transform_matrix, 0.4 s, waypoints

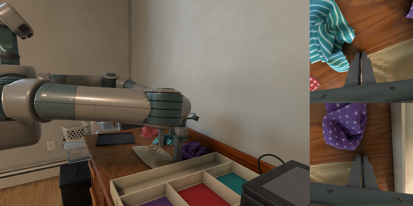R 662 -274 14, 0 1 -100, -37 -93 -1, 4. L 684 -99 13, 0 0 -100, -35 -94 0, 4. Base. Camera 158 -876 423, 52 84 -18, 85 -52 2
right matrix: 0.928 -0.373 0.003 0.662 -0.373 -0.928 0.005 -0.274 0.001 -0.006 -1.000 0.014; gripper: 0.004
left matrix: 0.937 -0.349 0.003 0.684 -0.349 -0.937 -0.001 -0.099 0.004 0.000 -1.000 0.013; gripper: 0.004
base: 0.000 0.000 0.000

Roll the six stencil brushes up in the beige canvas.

right matrix: 0.928 -0.373 0.003 0.662 -0.373 -0.928 0.001 -0.274 0.003 -0.002 -1.000 0.009; gripper: 0.000
left matrix: 0.937 -0.349 0.002 0.684 -0.349 -0.937 0.000 -0.099 0.002 -0.001 -1.000 0.008; gripper: 0.000
